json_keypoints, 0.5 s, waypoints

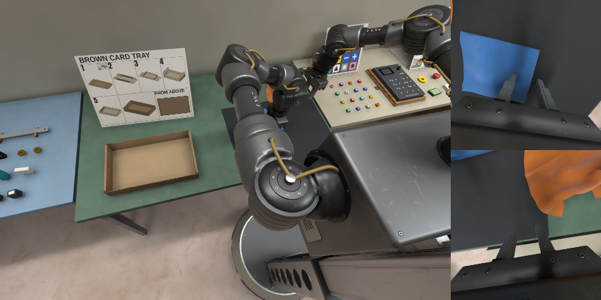R 603 -188 861, 0 0 -100, 100 7 0, 38. L 475 28 814, 2 0 -100, -100 -2 -2, 41. Base. Camera -11 393 1606, 46 -15 -88, -22 -97 4
{"right": {"points": [603.8, -188.1, 980.6, 574.4, -189.7, 860.7, 632.5, -185.9, 860.6]}, "left": {"points": [472.4, 28.6, 934.2, 444.6, 27.6, 813.6, 505.6, 28.9, 814.9]}, "base": [0.0, 0.0, 0.000]}

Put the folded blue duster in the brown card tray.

{"right": {"points": [604.0, -188.5, 980.4, 574.6, -190.1, 860.5, 632.7, -186.3, 860.4]}, "left": {"points": [468.6, 28.8, 916.1, 441.5, 28.1, 795.5, 500.7, 29.1, 796.7]}}
